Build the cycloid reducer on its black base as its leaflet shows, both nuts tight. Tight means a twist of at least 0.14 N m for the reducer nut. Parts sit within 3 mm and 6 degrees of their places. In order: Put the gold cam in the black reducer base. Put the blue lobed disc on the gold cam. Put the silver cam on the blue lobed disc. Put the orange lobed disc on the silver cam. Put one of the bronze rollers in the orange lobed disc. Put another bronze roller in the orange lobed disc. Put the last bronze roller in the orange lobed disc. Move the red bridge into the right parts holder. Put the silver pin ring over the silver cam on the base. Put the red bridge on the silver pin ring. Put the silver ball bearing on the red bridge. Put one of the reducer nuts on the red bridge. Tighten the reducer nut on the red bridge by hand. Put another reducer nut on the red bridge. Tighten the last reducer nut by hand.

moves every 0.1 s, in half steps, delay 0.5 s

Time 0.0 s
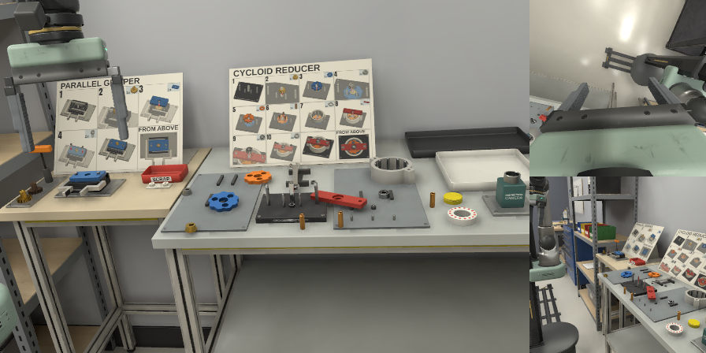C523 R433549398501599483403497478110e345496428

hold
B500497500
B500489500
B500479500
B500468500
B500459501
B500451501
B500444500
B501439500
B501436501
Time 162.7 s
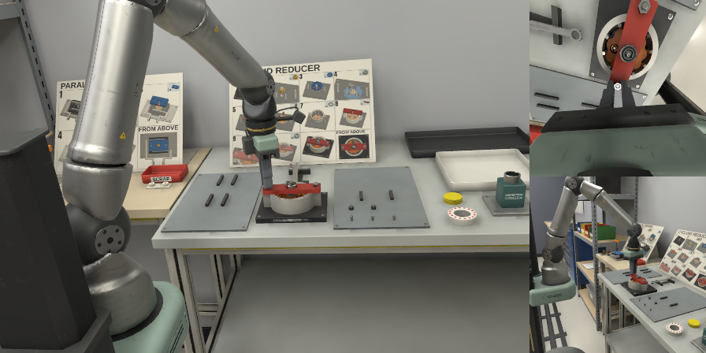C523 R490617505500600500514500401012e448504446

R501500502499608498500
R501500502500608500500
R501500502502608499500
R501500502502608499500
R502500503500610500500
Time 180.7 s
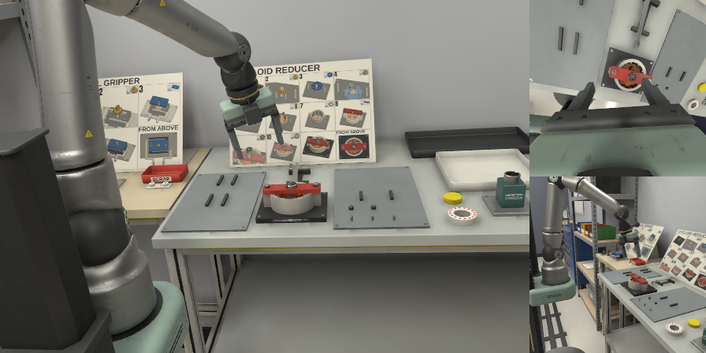C523 R488593504516597521595480523086e427496429

hold
hold
hold
hold
hold
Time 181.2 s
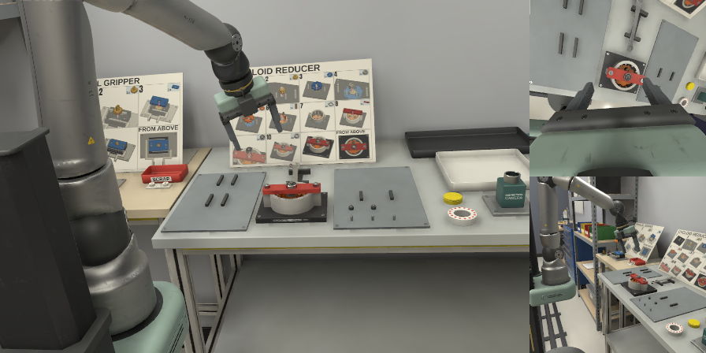C523 R488588503520594526594474521090e430496419

hold
hold
hold
hold
hold
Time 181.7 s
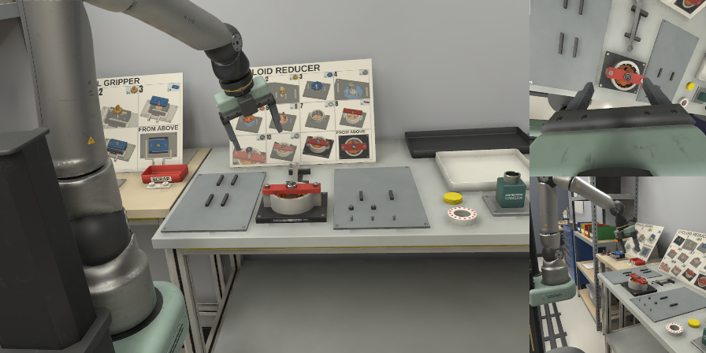C523 R488588503520595526594474521090e429496419

hold
hold
hold
hold
hold
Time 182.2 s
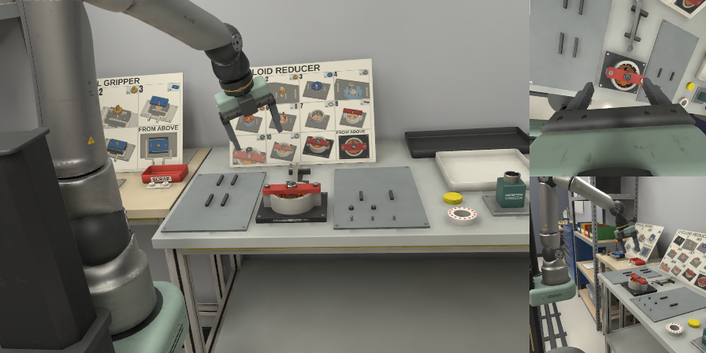C523 R488588503520595526594474521090e429496419

done
